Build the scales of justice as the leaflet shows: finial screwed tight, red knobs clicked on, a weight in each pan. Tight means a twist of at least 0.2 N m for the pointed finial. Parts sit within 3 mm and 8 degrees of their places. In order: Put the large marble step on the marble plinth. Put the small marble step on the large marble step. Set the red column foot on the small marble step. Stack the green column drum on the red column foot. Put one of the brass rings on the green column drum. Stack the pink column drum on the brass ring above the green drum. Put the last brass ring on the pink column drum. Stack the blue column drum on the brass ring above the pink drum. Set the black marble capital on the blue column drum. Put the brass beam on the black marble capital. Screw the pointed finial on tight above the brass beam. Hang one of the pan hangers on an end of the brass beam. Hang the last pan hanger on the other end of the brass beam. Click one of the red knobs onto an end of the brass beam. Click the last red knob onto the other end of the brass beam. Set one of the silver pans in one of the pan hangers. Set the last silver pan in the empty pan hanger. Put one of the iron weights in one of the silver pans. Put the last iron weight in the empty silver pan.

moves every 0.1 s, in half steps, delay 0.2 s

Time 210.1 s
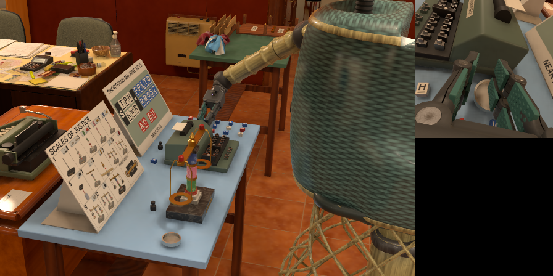C525 R506731785466548419408501539026e600634768

R495536484
R493542482
R496532489
R497516490
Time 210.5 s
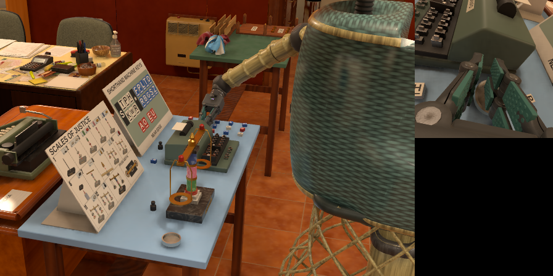C525 R505736783466548419408501539015e598636767

hold
hold
R500498497
R500500497500500500485
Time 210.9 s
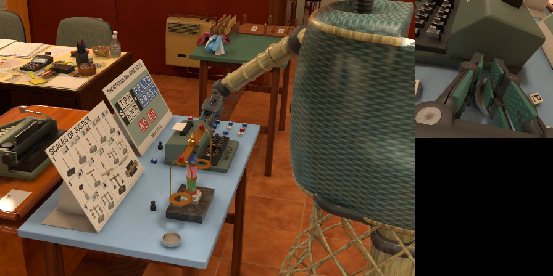C525 R505739782466548419408501539015e597638766

hold
hold
hold
R500494500
